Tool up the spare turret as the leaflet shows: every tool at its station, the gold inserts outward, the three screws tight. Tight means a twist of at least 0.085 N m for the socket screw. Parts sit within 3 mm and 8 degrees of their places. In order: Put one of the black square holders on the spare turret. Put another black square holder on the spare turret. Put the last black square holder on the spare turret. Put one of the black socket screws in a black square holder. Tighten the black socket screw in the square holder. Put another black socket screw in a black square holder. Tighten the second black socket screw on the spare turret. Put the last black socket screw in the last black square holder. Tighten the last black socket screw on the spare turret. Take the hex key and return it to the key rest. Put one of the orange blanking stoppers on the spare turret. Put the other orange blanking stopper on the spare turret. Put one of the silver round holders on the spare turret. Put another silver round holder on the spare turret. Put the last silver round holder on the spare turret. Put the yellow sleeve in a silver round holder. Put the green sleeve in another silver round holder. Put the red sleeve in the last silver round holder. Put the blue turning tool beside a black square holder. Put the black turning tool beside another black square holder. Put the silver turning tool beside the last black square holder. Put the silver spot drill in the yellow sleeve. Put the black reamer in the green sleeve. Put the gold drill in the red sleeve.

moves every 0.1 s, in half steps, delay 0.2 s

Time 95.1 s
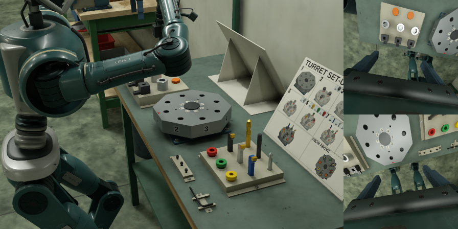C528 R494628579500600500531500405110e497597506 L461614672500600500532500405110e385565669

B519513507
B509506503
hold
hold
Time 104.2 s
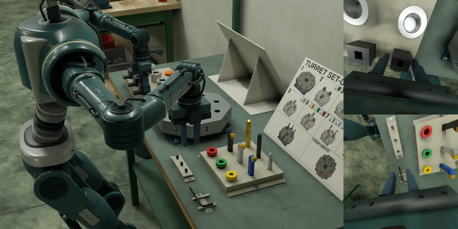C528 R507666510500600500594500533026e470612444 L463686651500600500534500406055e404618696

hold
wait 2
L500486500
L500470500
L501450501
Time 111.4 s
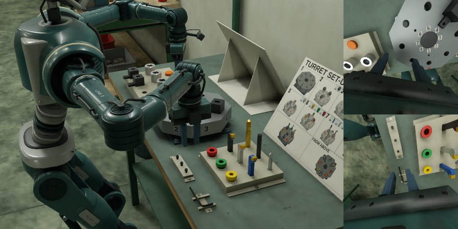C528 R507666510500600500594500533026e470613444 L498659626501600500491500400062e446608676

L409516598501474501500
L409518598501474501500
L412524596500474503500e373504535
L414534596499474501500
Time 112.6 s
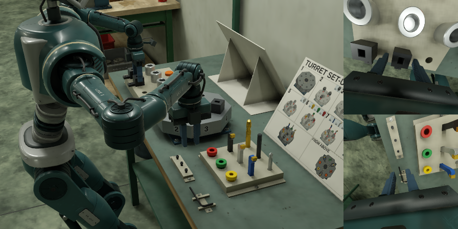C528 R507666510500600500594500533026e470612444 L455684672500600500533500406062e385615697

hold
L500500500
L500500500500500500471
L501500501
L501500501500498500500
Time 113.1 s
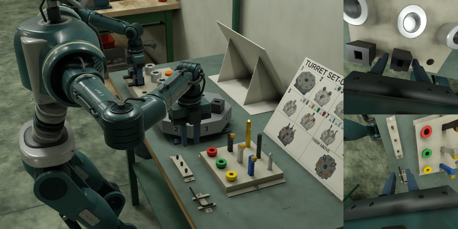C528 R507666510500600500594500533026e470612444 L455686672500600500533500406061e386616697

hold
hold
L500486500
L500470500
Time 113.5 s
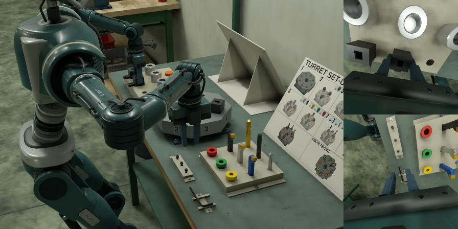C528 R507666510500600500594500533026e470612444 L455686672500600500534500406044e386616697

L501450499
L503434497
L512424492500498500500
L524424482500492500500
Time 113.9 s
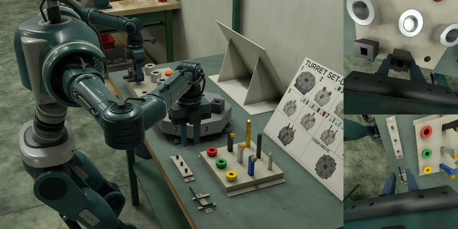C528 R507666510500600500594500533026e470612444 L455679672500600500534500406044e385615697

L546434464500484500500e562484504
L568446449500478500500e590484502
Re500500500 L581458440500474500500e606484493
L584468434500472500500e608490485
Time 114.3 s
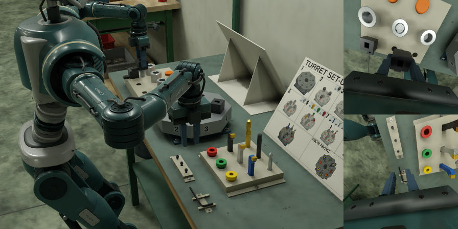C528 R507666510500600500594500533026e470612444 L463664666500600500542500409044e392612697

L585474433500470500500e611486474
L585480433500470497500
L585484435500472497500
L586486434499472499500
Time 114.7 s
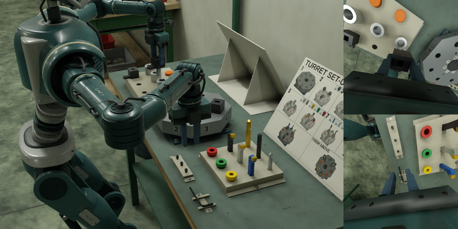C528 R507666510500600500594500533026e470612444 L481658652499600500560500420044e416609694

L586490434500470500500
L584494434500470500500
L584500434501472499500
L585506435500472497500e574494430
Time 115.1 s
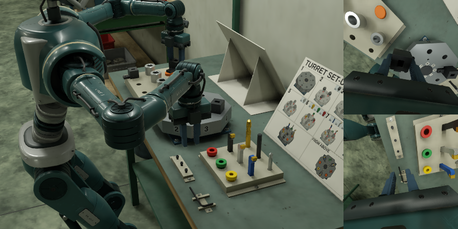C528 R507666510500600500594500533026e470612444 L500657638499600500576501436044e437608684

L579518441499474499500
L568526449499476499500
L543532467501484499500
L520528486
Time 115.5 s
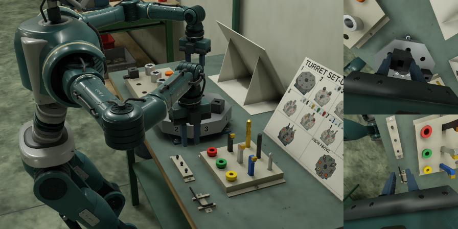C528 R507667510500600500594500533026e470612444 L517660624499600500588500452044e453608668

L506516500
L500502503499500499500
hold
L500496500
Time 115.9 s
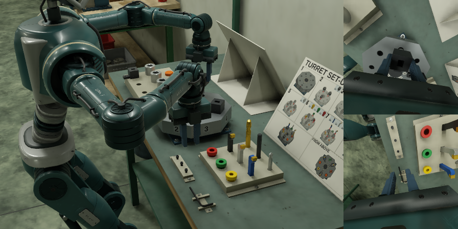C528 R507666510500600500594500533026e470612444 L521665621500600500590500457044e458611662

L500498500
L500504500
L499510499
L499522499
L500530500
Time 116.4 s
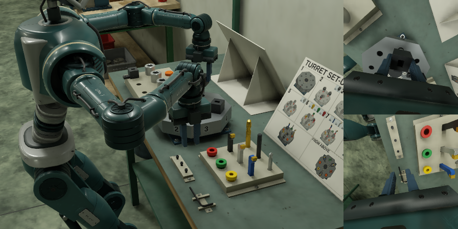C528 R507666510500600500594500533026e470612444 L521666621500600500590500457044e458611662

L500534500
L499534499
L499526499
L500516500
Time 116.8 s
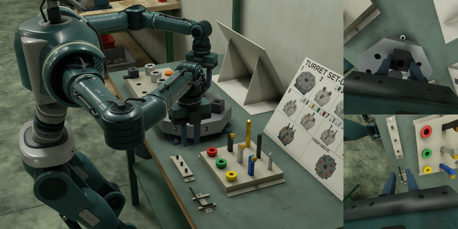C528 R507666510500600500594500533026e470612444 L521672621500600500590500457044e458615662

L500506500
hold
hold
L499500499500500500515
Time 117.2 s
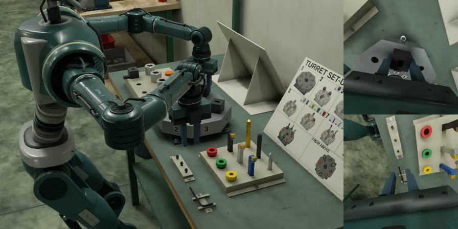C528 R507666510500600500594500533026e470612444 L521677621500600500590500457044e458617662

hold
hold
hold
hold
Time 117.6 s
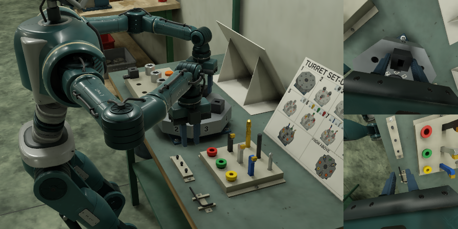C528 R507666510500600500594500533026e470612444 L521677621500600500590500457058e458617662

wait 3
L500486500e499488501
L499470501500500500503e500478503
L496450504500502500500
L487438512500504500500
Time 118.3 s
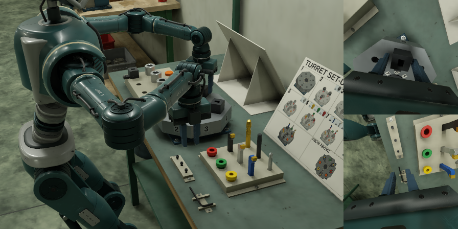C528 R507666510500600500594500533026e470612444 L521676621500600500590500457059e458617662

L464436535500510500500
L438448559500518500500
L422466577500524500500
L415480584501526501500e413486580
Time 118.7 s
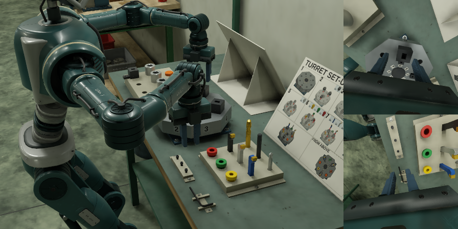C528 R507667510500600500594500533026e470612444 L517664625501600500588499453062e455611667

L413494586500526503500
L413500586500528503500
L412506587500528503500
L412510587501528501500
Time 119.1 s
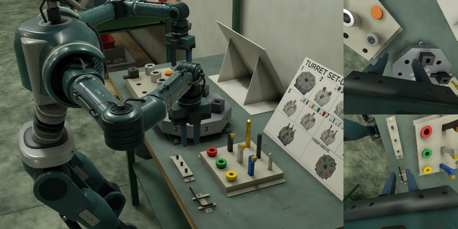C528 R507667510500600500594500533026e470613444 L500659642501600500578499438062e437608684

L412512587500528500500e384504541
L412514587499526501500e383504531
L410518586500526503500e386506520
R500500500 L410522586501526501500e387508512
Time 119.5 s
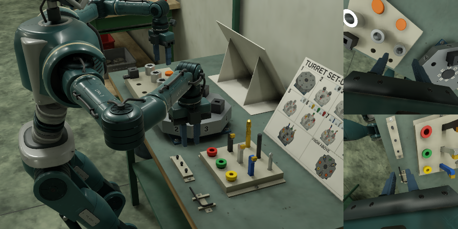C528 R507666510500600500594500533026e470612444 L481660660501600500564499423062e414610694

L413528583501526501500e391506502
L416536580501526501500
L423548573500524500500
L435560562500520500500
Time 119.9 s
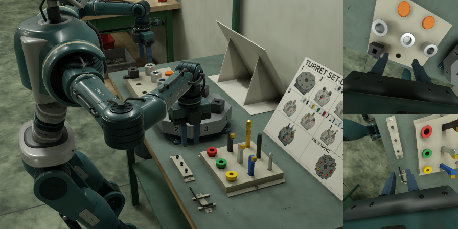C528 R507666510500600500594500533026e470612444 L462665679501600500547500412062e389611697

L459566542501512501500
L483564519
L497552506500502500500
L501534501
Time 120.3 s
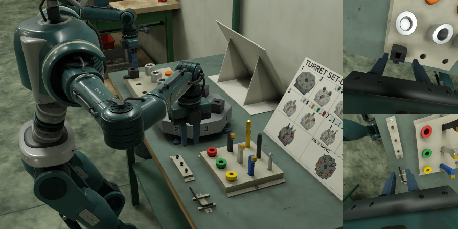C528 R507666510500600500594500533026e470612444 L448677692500600500534500406062e374612695

L500518500
hold
hold
hold
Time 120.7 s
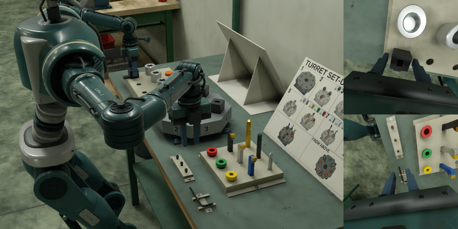C528 R507666510500600500594500533026e470612444 L448686693500600500533500406062e374613695

L501500501500500500471
L500500503
hold
hold
hold
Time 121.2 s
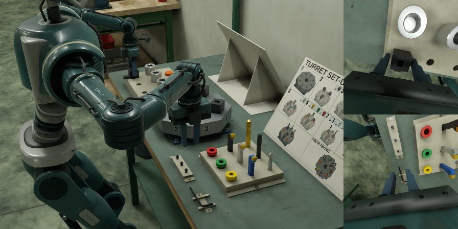C528 R507666510500600500594500533026e470612444 L448686693500600500533500406050e375613695

hold
hold
L500486500
L500468500
L503448500
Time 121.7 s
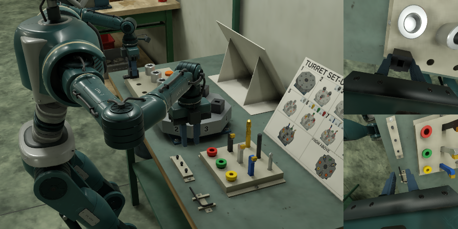C528 R507666510500600500594500533026e470612444 L448686693500600500533500406044e374613695

L503432497
L506424489501508501500
L510424476500520500500
L520432451500544500500
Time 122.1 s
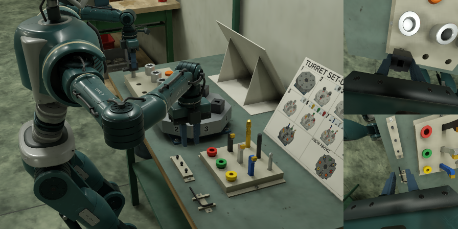C528 R507666510500600500594500533026e470612444 L448675693500600500533500406044e373612694

L526442428500562500500
L532454414500572500500
Re500502500 L533466413500574500500e558490508
L532476414500576500500
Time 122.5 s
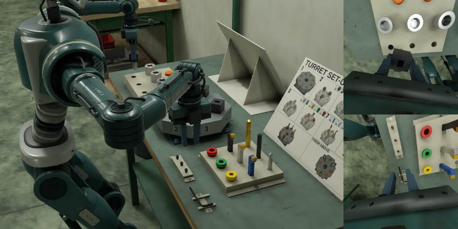C528 R507666510500600500594500533026e470612444 L452661681500600500497500400044e377611696

L530480416500576500500
L532484414500574500500
L533486416500574500500
L532488414500574500500
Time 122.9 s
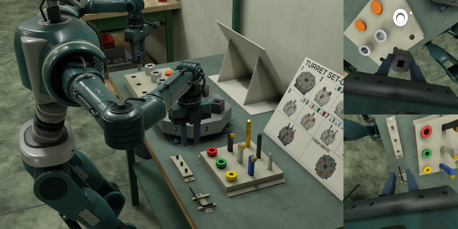C528 R507666510500600500594500533026e470612444 L459657662500600500443500418044e391610697

L532488414500574500500e584486486
Re500500500 L532488414500574500500
L534488414500574500500
L534490414497574500500
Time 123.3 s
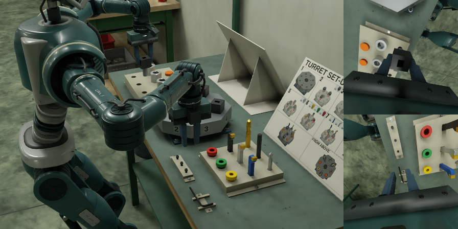C528 R507667510500600500594500533026e470613444 L466655644500600501408500461044e410608695

L533492416497574500500
L533490416499574499500
L532492414500574500500
L532496414500574500500
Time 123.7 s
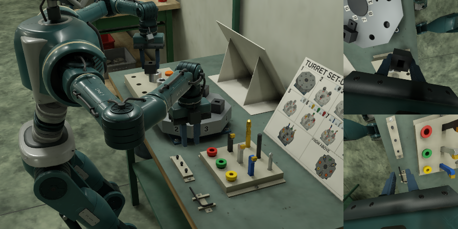C528 R507666510500600500594500533026e470612444 L474653625500600500401500517044e429606688

L532500414500574500500
L532508414499576499500
L533516416499574499500
L530530424499566499500
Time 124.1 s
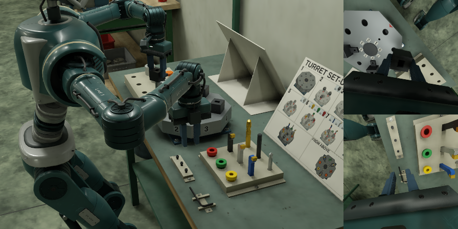C528 R507666510500600500594500533026e470612444 L481654606499600500426499567044e447607675

L524540435500556497500e539516446
L514540462501534499500e523514467
L505530485500516500500e509512486
L501516499
